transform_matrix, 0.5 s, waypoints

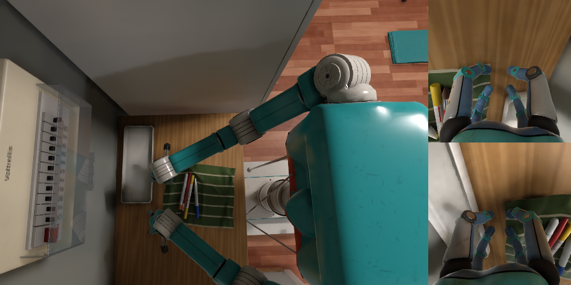R 527 -120 25, 19 -3 -98, -57 81 -14, 32, tips 0 -22 123, 23 0 124, 0 23 124, -21 0 123. L 546 54 27, 32 1 -95, 64 74 23, 40, tips 0 27 123, 28 0 124, 0 -27 123, -26 0 123. Base. Camera 337 -31 1111, -1 -18 -98, -100 5 0
right matrix: -0.799 -0.571 0.187 0.527 -0.586 0.810 -0.033 -0.120 -0.133 -0.136 -0.982 0.025; gripper: 0.032; thumb: 0.000 -0.022 0.123; index: 0.023 0.000 0.124; middle: 0.000 0.023 0.124; ring: -0.021 0.000 0.123
left matrix: -0.702 0.635 0.321 0.546 0.674 0.739 0.013 0.054 -0.229 0.225 -0.947 0.027; gripper: 0.040; thumb: 0.000 0.027 0.123; index: 0.028 0.000 0.124; middle: 0.000 -0.027 0.123; ring: -0.026 0.000 0.123
base: 0.000 0.000 0.000

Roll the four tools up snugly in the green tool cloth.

right matrix: -0.749 -0.618 0.238 0.522 -0.640 0.768 -0.020 -0.115 -0.170 -0.167 -0.971 0.049; gripper: 0.044; thumb: 0.000 -0.029 0.123; index: 0.029 0.000 0.123; middle: 0.000 0.029 0.123; ring: -0.029 0.000 0.123
left matrix: -0.657 0.713 0.246 0.538 0.734 0.679 -0.008 0.044 -0.173 0.175 -0.969 0.049; gripper: 0.045; thumb: 0.000 0.029 0.123; index: 0.029 0.000 0.124; middle: 0.000 -0.029 0.123; ring: -0.029 0.000 0.123
